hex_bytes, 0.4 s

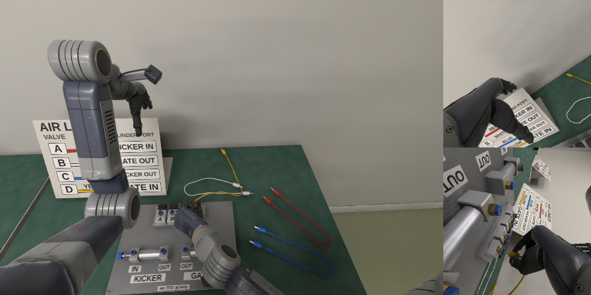R -89 611 292, 12 52 84, -98 -5 17, 3, tips 15 33 124, 17 57 126, 7 45 63, -10 43 57, -22 42 52. L -218 352 437, 0 100 0, 5 0 -100, 96, tips 15 12 123, 21 -106 124, 4 -106 125, -13 -107 122, -28 -104 102. Base. Camera 695, 0 74 68, 100 0 0

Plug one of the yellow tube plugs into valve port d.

8337F5815800800800FFF80F8008008017F07FA8008007F08008008007FC8057F3800800800800800800000800800800800800800800800800800800800800800800800800800
